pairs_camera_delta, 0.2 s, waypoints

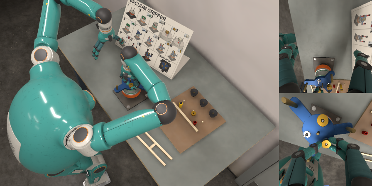R -44 -43 1344, 0 51 86, 87 42 -25, 17, tips 0 -17 146, 12 17 146, -12 17 146. L -163 -230 1438, 0 51 86, 82 -49 30, 126, tips 0 84 140, 12 -83 141, -12 -83 141. Base. Camera 1284, 0 -51 -86

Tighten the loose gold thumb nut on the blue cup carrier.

R: position x=+2 y=+0 z=+0 rotation rx=+0.1 ry=+13.5 rz=+22.8 grip=-15 thumb thumb_x=+0 thumb_y=+12 thumb_z=-5 index index_x=+0 index_y=-7 index_z=-2 middle middle_x=+0 middle_y=-6 middle_z=-2 | L: position x=+0 y=+1 z=+1 rotation rx=+0.0 ry=-0.1 rz=+0.1 thumb thumb_x=+0 thumb_y=+1 thumb_z=+0 index index_x=+0 index_y=+1 index_z=+0 middle middle_x=+0 middle_y=+0 middle_z=+0 | base forward=+0 left=+0 turn_left=+0.0
